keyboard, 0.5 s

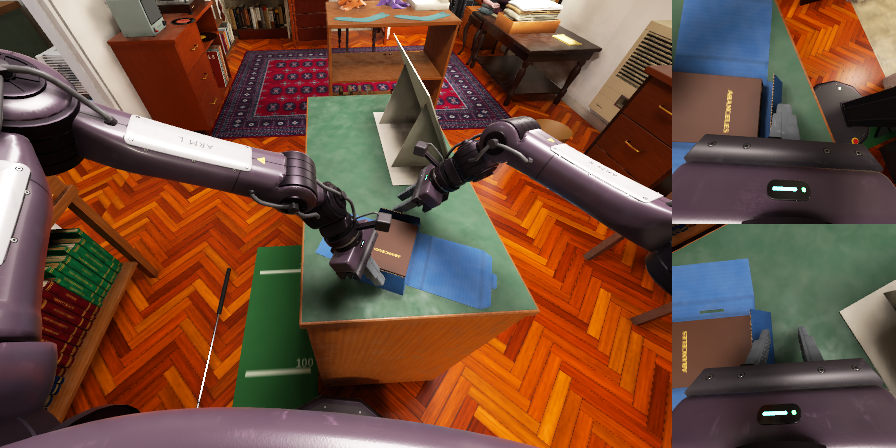R 162 508 483, -52 82 24, 38 -3 92, 40. L 81 508 265, 52 82 -24, -38 -3 -92, 0. Base. Camera 549, -1 78 63, 100 1 0

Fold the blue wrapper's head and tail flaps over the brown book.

R> d2 f24 w5 L> a3 f23 s6
